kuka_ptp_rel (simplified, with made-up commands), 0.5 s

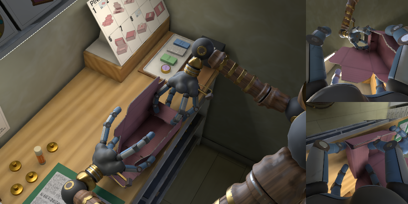R joints -58 -1 56 111 35 -100 -24, 547 -71 861, 9 55 -83, 79 46 40, 94, tips 0 -57 179, 57 0 179, 0 57 178, -57 0 179. L joints 60 37 -89 62 136 -90 -66, 581 130 927, -17 -98 9, -71 5 -70, 195, tips 0 111 172, 107 0 178, 0 -107 179, -113 1 177. Torso joints 459. Base. Camera 171 737 1983, 32 -56 -77, -85 -53 4

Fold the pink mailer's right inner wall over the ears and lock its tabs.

R: GRIP(93.4)
R: SET_index({index_x -0.7, index_y 1.1, index_z 0.0})
L: GRIP(193.1)
L: SET_thumb({thumb_x 0.0, thumb_y -2.1, thumb_z 1.5})
L: SET_ring({ring_x 0.4, ring_y -2.0, ring_z -0.1})
